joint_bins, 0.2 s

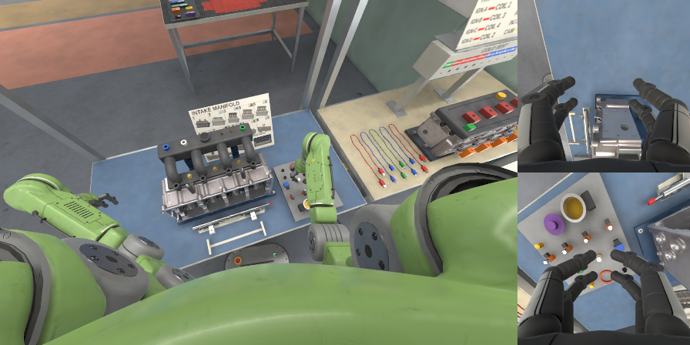R joints 9 -22 48 74 137 125 53, 426 -252 156, 0 0 -100, 27 96 0, 20, tips 18 -18 147, 18 18 146, -18 18 146, -18 -18 147. L joints 52 -15 64 58 129 137 -92, 335 517 237, 0 -1 -100, 98 18 0, 84, tips 18 50 146, 18 -50 147, -18 -50 147, -18 50 147. Torso joints 814. Base. Camera 95 -8 921, 45 -7 -89, -14 -99 0

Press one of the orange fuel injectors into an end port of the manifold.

154 134 114 118 146 99 86 40 128 128 128 128 128 128 128 128 128 128 128 128 128 128 128 128 128 128 128 171 128 128 128 128 128 128 128 128 128 128 128 128 128 128 128 128
